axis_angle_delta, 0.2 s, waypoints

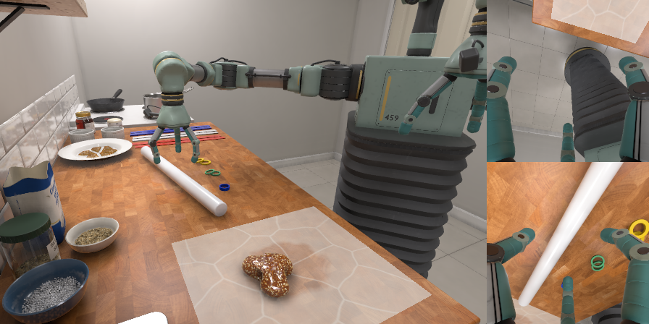R 352 -618 76, 0 0 -100, -85 52 0, 100, tips 0 -58 147, 50 29 146, -50 29 147. L 445 11 244, 0 0 -100, 0 -100 0, 142, tips 0 82 147, 71 -41 147, -71 -41 147. Camera 986 -176 361, -87 -32 -37, -35 94 2

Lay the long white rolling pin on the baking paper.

right position: 0.0 0.0 -0.3; rotation: 0.76 0.30 0.57 0.1; gripper: 9.9; thumb: 0.0 0.0 0.0; index: 0.0 0.0 0.0; middle: 0.0 0.0 0.0
left position: 0.0 0.0 0.0; rotation: -0.68 -0.68 -0.28 0.1
